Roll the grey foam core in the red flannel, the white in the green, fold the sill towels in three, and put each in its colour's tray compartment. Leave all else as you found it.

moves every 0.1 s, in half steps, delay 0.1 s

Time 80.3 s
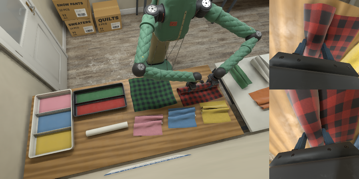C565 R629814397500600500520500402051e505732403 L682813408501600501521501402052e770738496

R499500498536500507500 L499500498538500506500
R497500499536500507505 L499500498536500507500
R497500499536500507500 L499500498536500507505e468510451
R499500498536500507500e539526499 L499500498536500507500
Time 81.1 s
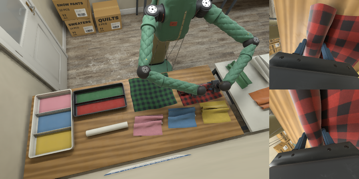C565 R629814396491587549518550415051e515739403 L682813405490586549518550416052e760740481

R496498502515500504505 L499500503516500501500
L500500504509500500505
hold
hold
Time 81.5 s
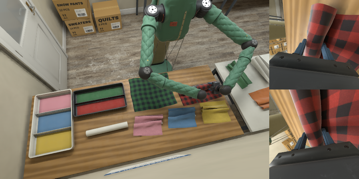C565 R629814395489580559516560422052e518742403 L683813405488580559517561422052e757742477

hold
L499500503
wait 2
R498498501500500500518
hold
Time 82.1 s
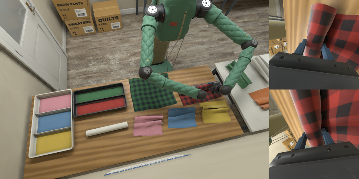C565 R629814395489580559516560422052e518742403 L682813405488579559517561422052e757742477

hold
hold
hold
hold
R496502502497500499500
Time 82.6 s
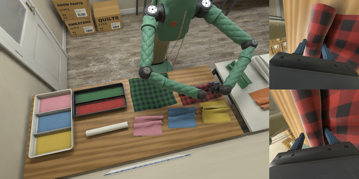C565 R629813395489580559516560422069e518742403 L683813405488579560517561422052e756742477

R496502502493500499500
R498500501486500498500
R498498501476500496500
R499496498468500493500
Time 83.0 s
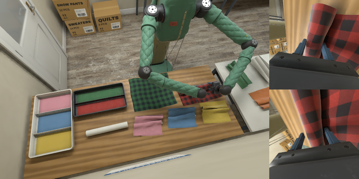C565 R629814395490585551517552416070e516740403 L683813405488579560517561422052e756742477

R500492500465500492500
R498492501465500492500
R499492503464500493500
R498494501462500494500
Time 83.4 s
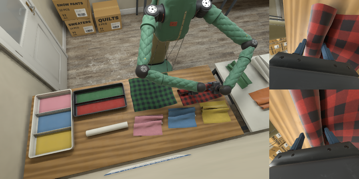C565 R629813395494595531519532407070e512736403 L683813405488579560517561422052e757742477

R499498503464500493500
R497498504463500491500
R498496501463500491500e490482498
R498496501461500492500
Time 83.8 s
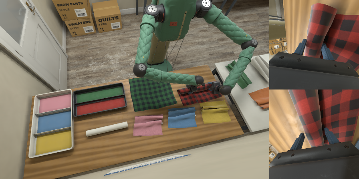C565 R629813395500600502520501402070e506730403 L683813405488579560517561422052e757742477

R498498501464500493500
R497498504464500493500
R496502502464500493500
R498502501461500492500
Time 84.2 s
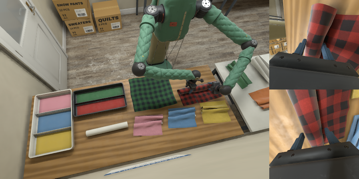C565 R629813395505598479520478404070e505728403 L683813405488579560517561422052e757743477

R498502501464500493500
R500500500464500493500
R500500500466500494500
R501500502472500493500
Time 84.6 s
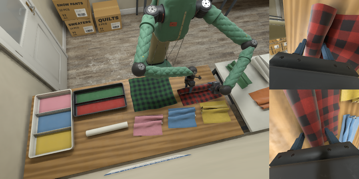C565 R630814394510587452518451415070e505730403 L683813405488579560517561422052e757743477

R498500501480500496500
R496498502488500497500
hold
hold
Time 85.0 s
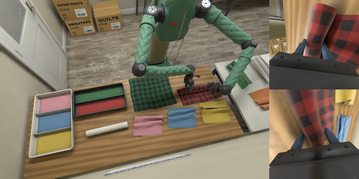C565 R630814394512582443516442420069e505731403 L683813405488579560517561422052e757743477

hold
R498500501500500500496
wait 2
R498500501500500500496
hold
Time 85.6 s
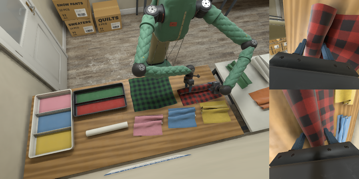C565 R630815394512582443516442420061e505732403 L683813405488579560517561422052e757743477

R498496501500500500496
hold
R498496501500500500496
hold
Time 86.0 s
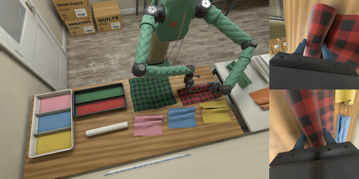C565 R630815394512582443516442420058e505732403 L683813405488579560517561422052e757743477

R498498501500500500496
hold
R499498503500500500496
hold
R498498501500500500496
hold
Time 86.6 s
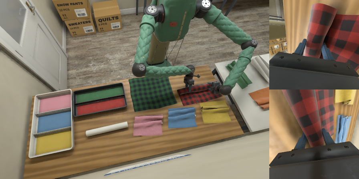C565 R630815394512582443516442420052e505732403 L683813405488579560517561422052e757743477

hold
L499500503500500500518
hold
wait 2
L499500503499500498500
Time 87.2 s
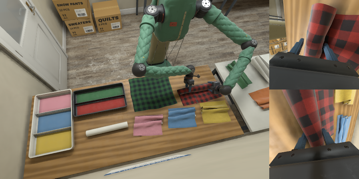C565 R630815394512582443516442420052e505732403 L683813405488579560517561422069e757743477

R498498501505500502500 L499500503495500498500
R498498501512500503500e502492499 L498500501489500496500
R497498499520498504500e502488499 L500498500482500495500
R497498499527498505500e502490499 L501496497475500494500
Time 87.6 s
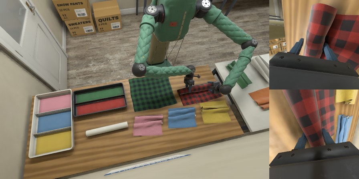C565 R630815394511585448517447417052e505730403 L682813405489582556518557420070e758741479

R497500499532500507505e504496498 L500494496469500495500
R497498499534500506500e504496498 L499490494466500494500
R499500498532500507500 L499492494463500491500
R499500498532500507500 L497494495463500491500
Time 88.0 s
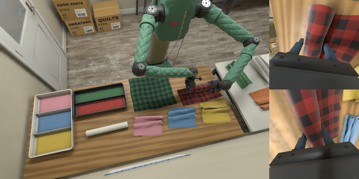C565 R630815393508593465519464409051e504728403 L683813404492592540520540411070e762739483

R498500496534500506500 L498494496468500493500
R498500496536500505500 L499496498473500495500
R498498496534500506500 L501498497471500494500
R499498498532500507500 L500498496466500494500
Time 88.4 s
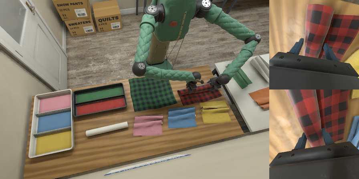C565 R630814392503599487520487403051e505728402 L683812403497598517521518404070e766738489

R499498498531500505500 L498498496464500493500e514498526
R499498498529500506500 L499496498464500493500e513498523
R498498496532500507500 L499496498466502494500
R499500498534500506500 L499498498472502493500
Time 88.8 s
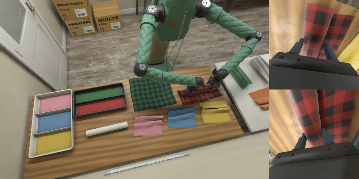C565 R630814391499600510520510403052e508730402 L683812402502600493521492403070e770737496

R499496498534500506500 L497498495471500494500
R499498498531500505505 L497500495466500494500
R499496498531500505500 L500500496464500493500
R499498498532500507500 L499500494463500491500
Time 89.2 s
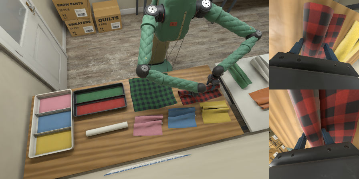C565 R630814391494594532519533408052e513734402 L684813401507596472520471406070e772738501

R499498498532500507500 L499500494466500494500e502516514
R498498496529500506500e545524501 L500500496471500494500
R497498499524500504505e538518500 L499502498478500495500e499520512
R496498500516500501500 L496502500485500496500e495528509
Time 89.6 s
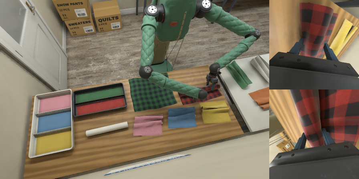C565 R631814390490584553517554417053e519739402 L684813400511586450518449416070e774741506

R496498502509498500500 Le495524504
L497498499
hold
hold
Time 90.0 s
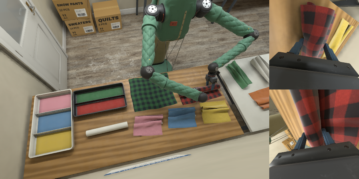C565 R630814390488580559516560422053e522739402 L684813399513582445517443420070e773744508

L498498501498500501496
hold
L498498501500500500496
L498496501500500500496
hold
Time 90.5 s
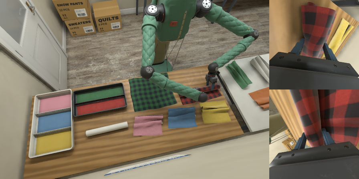C565 R630814390488580559516560422053e522739402 L684814399512582445517443420062e773744508

L498498501499500498496
hold
L498498501500500500496
L498496501
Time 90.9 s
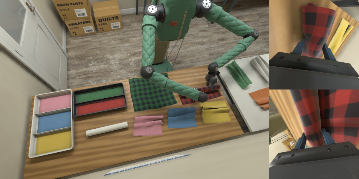C565 R630814390488580559516560421053e522739402 L684814399513582444517443420059e773744508

R499498503
hold
L498498501500500500496
hold
L498496501498500501505
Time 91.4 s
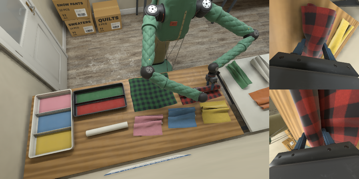C565 R630814390488580559516560421053e522739402 L684814399512583445517444419058e773744508

hold
L496498502500500500505
hold
hold
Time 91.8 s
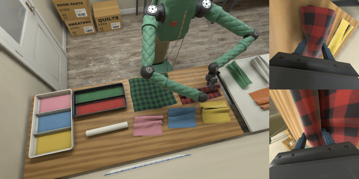C565 R630814390488580559516560422053e522739402 L684814399512582444517443420054e773744508

R499498503499500498519
hold
hold
hold
hold
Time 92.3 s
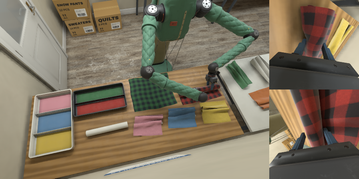C565 R631813390489580559516560421071e522739402 L684813399512582444517443420054e773744508

hold
R496504500 L498498501502500499500
R496502500495500498500 L500498500507500501500
R497502499488500497500 L499498498514500502500
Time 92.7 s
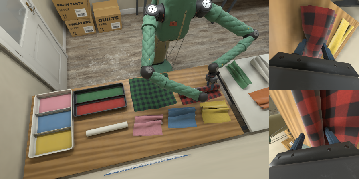C565 R631813390489580558516559421070e522739402 L684814399512583445518444419054e773744508

R498500496480500496500 L499498498521500503500
R497496495473500495500 L499498498529500504500
R497492493466500494500 L499496498532500507500e489486461
R499490494464500493500 L497496499534500506500e486486460
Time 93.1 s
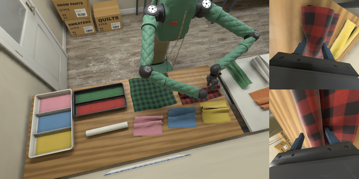C565 R630814388491589545518546413072e518737402 L684814398509591459519458411054e772743505

R501492497464500493500 L499496498531500505500e483492459
R500490496465500492500 L499496498532500507500
R499498498471500494500 L499498498534500506500
R498496496472500493500 L498496496536500505500
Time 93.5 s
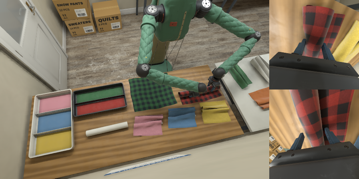C565 R631813387496598522520522405072e513731402 L684814398505598481521481404054e770740498

R498498496469500495500 L496498497532500507500
R498498496464500493500 L499496498530500508500
R502498499461500492500 L499496498529500506500
R500498500465500492500 L499496498531500505500e470502454
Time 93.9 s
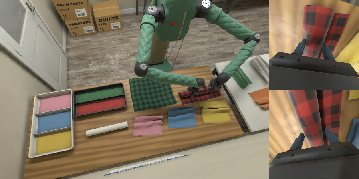C565 R631813386501600499520499402072e509727402 L684814397499600504521504402055e767740491

R500496500471500494500 L496496497534500506500
R498496496473500495500 L499496498534500506500
R498502496469500495500 L497498499532502507505
R499500494464500493500 L499496498531500505500
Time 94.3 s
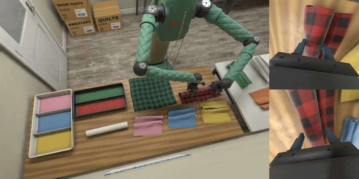C565 R631813385505597478520477405072e507725402 L685814396495596527521527406055e762740484

R498500496463500491500 L498496496533500504500
R498500496465500492500 L499496498531500505500
R498500496468500493500e506510499 L499496498532500507500
R499500498475500494500 L501496497527500505500e463508458
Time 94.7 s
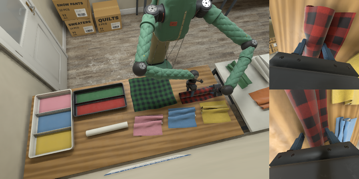C565 R632814384510588454518453414072e506726402 L685814395491587548519549415055e756742477

R499498498483500497500 L499496498521500503500e469498462
R500500500488500499500 L498496501512500501500e477494469
Le482502480
hold
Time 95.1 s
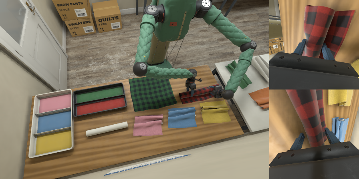C565 R632814383512582444517443420071e507727402 L685814395489580559518560422054e752742471

R498500501 L498498501500500500500
hold
R498500501499500498496
L498496501500500500500
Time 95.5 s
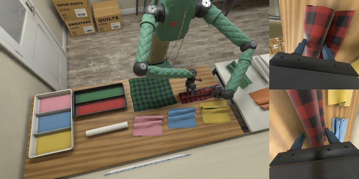C565 R632814383512582444517443420071e507727402 L685814394488580559517560422054e751741471

hold
R498498501500500500496
hold
R498496501500500500496
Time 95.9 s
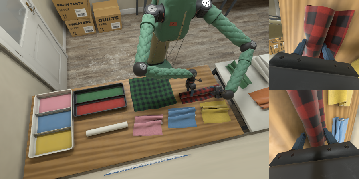C565 R632815383512582444517442420063e507727402 L685814394488580559517560422054e751741471

hold
R498496501500500500496
hold
R498498501500500500496
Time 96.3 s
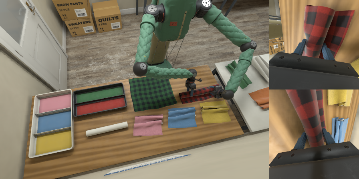C565 R632814383512582444517443420055e507727402 L685814394488580559517560422054e752741471

hold
R499498503500500500496
hold
R498498501500500500496
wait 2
L499496503500500500518
hold
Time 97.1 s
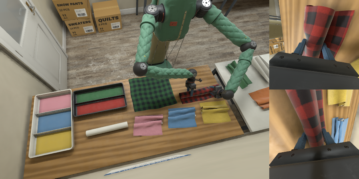C565 R632814383512582444517442420053e507727402 L685814394488580559517560422054e752741471

hold
L496498502
hold
R498498501504500500500 L498502501497500499500
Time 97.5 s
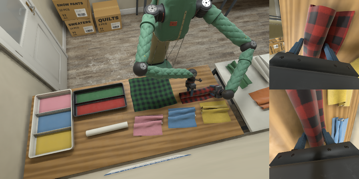C565 R632814383512582444517442420053e507727402 L685813394488580559517560422071e752741471

R498500501510500502500 L498500501492500497500
R497500499517500503500 L499500498485500496500
R498500496525500506500 L499496498478500495500
R498500496532500507500 L500492496471500494500
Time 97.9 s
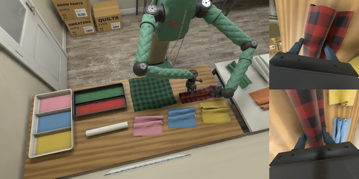C565 R632814383510588453518452414053e507726402 L685813394490585551519552417072e754740474

R497498499534500506500 L499490494466500494500
R497500499534500506500 L499494494464500493500
R497498499534500506500 L497494495462500494500
R499498498534500506500 L498496496466500494500e518492520
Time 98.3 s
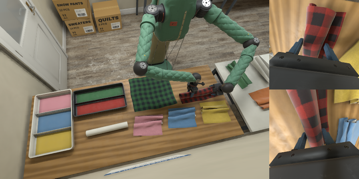C565 R632814382506596471519471406053e507725402 L685812393494595532520532407072e758738478

R499498498534500506505 L497496499472500493500
R499498498534500506500 L497496499472500493500
R499498498531500505500 L498496496466500494500
R500500500531500505500e531516496 L500498496462500494500
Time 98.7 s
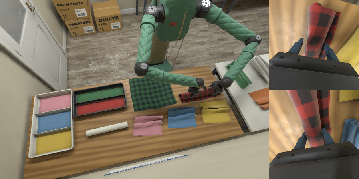C565 R632814381501600495520495402052e509726401 L685812392499599511521511403072e763736484

R500498500531500505500 L500496496464500493500
R499500498532500507500 L501496497468500493500
R499500498534498506500 L497498499472502493500
R499500498534498506500 L497500499471502494500e508504516
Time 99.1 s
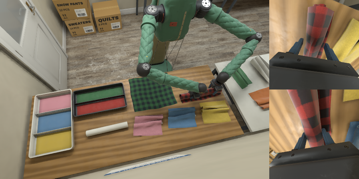C565 R632814381497599517520517403052e514728401 L686812391504599486521486403072e767736491

R497500499532500507500 L498500496466500494500
R497500499532500507505 L500500496464500493500
R497498499532500507500 L500502496463500491500
R499498498532500507500 L497500495466500494500
